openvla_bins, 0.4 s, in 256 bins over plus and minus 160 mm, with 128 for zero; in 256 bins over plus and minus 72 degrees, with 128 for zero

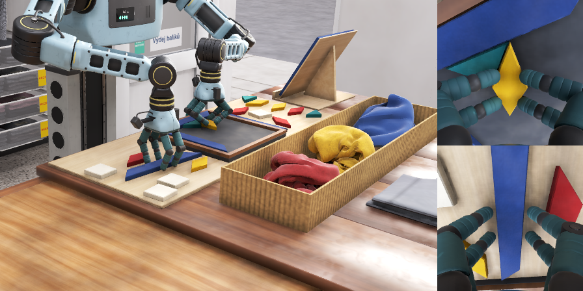R -142 36 1559, -4 94 34, -74 -26 62, 40, tips 19 -28 131, 19 28 131, -19 28 131, -19 -28 131. L -31 -57 1834, -6 94 33, 86 -13 50, 18, tips 19 17 109, 19 -18 109, -19 -17 109, -19 17 109. Base. Camera 594, 5 -94 -34

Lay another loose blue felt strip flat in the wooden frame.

128 128 128 128 128 128 63 128 133 128 128 123 128 128 123 128 128 132 128 128 128 128 128 128 128 42 128 132 130 128 120 133 128 120 133 128 135 132 128 128 128
